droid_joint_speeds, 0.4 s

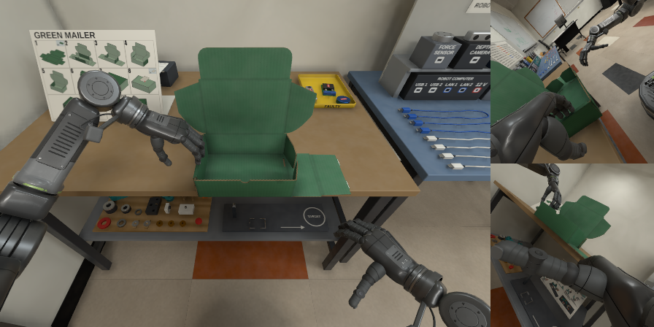R joints -21 26 18 127 78 -40 -48, 384 -253 727, 48 30 -82, 70 43 57, 64, tips 122 2 32, 21 81 126, 4 81 125, -13 81 122, -27 83 109. L joints 68 34 -36 81 94 -92 -54, 545 159 869, 2 -13 -99, 0 99 -13, 63, tips 15 -8 125, 21 -86 125, 4 -85 125, -12 -86 122, -28 -88 109. Torso joints 181. Base. Head 0 37. Camera 158 0 1263, 69 0 -72, 0 -100 0

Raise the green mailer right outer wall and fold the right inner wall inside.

[0.00, 0.00, 0.00, 0.00, 0.01, 0.00, -0.01, 0.33, 0.000, 0.000, 0.000, 0.000, 0.000, 0.000, 0.000, 0.000, 0.000, 0.000, 0.000, 0.000, 0.000, 0.000, 0.000, 0.19, -0.19, -0.06, 0.12, -0.18, 0.07, 0.25, 0.33, 0.000, 0.000, 0.000, 0.000, 0.000, 0.000, 0.003, 0.012, -0.005, 0.000, 0.000, 0.000, 0.000, 0.000, 0.000, 0.001, 0.000, 0.000, -0.002, 0.00, 0.00]
